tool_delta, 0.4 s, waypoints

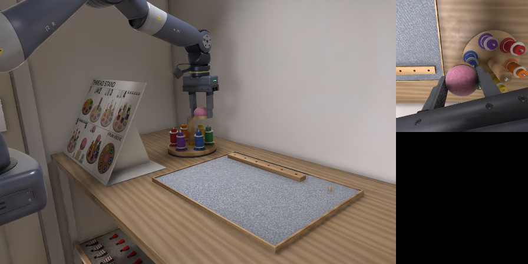R 3 186 968, 1 100 0, -80 1 60, 52. Base. Camera 333, -1 25 97, 100 5 0

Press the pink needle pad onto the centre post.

R472563484500500490490 B500500500
